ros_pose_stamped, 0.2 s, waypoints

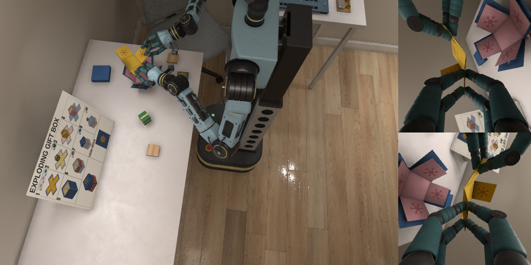R 481 -36 1012, 81 45 -37, 25 32 92, 0, tips 19 -2 129, 19 8 130, -19 6 131, -19 -5 131. L 483 78 1016, 83 -42 -37, -23 36 -91, 0, tips 18 6 130, 19 -6 130, -19 -6 130, -19 5 130. Base. Camera 165 760 2118, 3 -37 -93, -99 -13 2
right_pose: {position: {x: 0.4805, y: -0.0362, z: 1.0119}, orientation: {x: 0.363, y: 0.745, z: 0.458, w: 0.322}}
right_gripper: {position: 0.0000}
right_thumb: {thumb_x: 0.0188, thumb_y: -0.0021, thumb_z: 0.1290}
right_index: {index_x: 0.0186, index_y: 0.0084, index_z: 0.1304}
right_middle: {middle_x: -0.0186, middle_y: 0.0065, middle_z: 0.1307}
right_ring: {ring_x: -0.0186, ring_y: -0.0053, ring_z: 0.1307}
left_pose: {position: {x: 0.4826, y: 0.0776, z: 1.0160}, orientation: {x: -0.354, y: 0.750, z: -0.443, w: 0.341}}
left_gripper: {position: 0.0000}
left_thumb: {thumb_x: 0.0182, thumb_y: 0.0061, thumb_z: 0.1299}
left_index: {index_x: 0.0186, index_y: -0.0056, index_z: 0.1300}
left_middle: {middle_x: -0.0186, middle_y: -0.0059, middle_z: 0.1304}
left_ring: {ring_x: -0.0186, ring_y: 0.0053, ring_z: 0.1302}
base: {forward: 0.0000, left: 0.0000, turn_left: 0.000}

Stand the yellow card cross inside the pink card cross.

right_pose: {position: {x: 0.4832, y: -0.0337, z: 1.0190}, orientation: {x: 0.373, y: 0.783, z: 0.400, w: 0.296}}
right_thumb: {thumb_x: 0.0186, thumb_y: 0.0120, thumb_z: 0.1210}
right_index: {index_x: 0.0196, index_y: -0.0165, index_z: 0.1146}
right_middle: {middle_x: -0.0186, middle_y: -0.0098, middle_z: 0.1224}
right_ring: {ring_x: -0.0186, ring_y: 0.0095, ring_z: 0.1234}
left_pose: {position: {x: 0.4825, y: 0.0776, z: 1.0162}, orientation: {x: -0.354, y: 0.749, z: -0.444, w: 0.340}}
left_gripper: {position: 0.0002}
left_thumb: {thumb_x: 0.0183, thumb_y: -0.0052, thumb_z: 0.1246}
left_index: {index_x: 0.0186, index_y: 0.0131, index_z: 0.1192}
left_middle: {middle_x: -0.0186, middle_y: 0.0138, middle_z: 0.1187}
left_ring: {ring_x: -0.0186, ring_y: -0.0142, ring_z: 0.1185}
base: {forward: -0.0001, left: 0.0000, turn_left: 0.000}
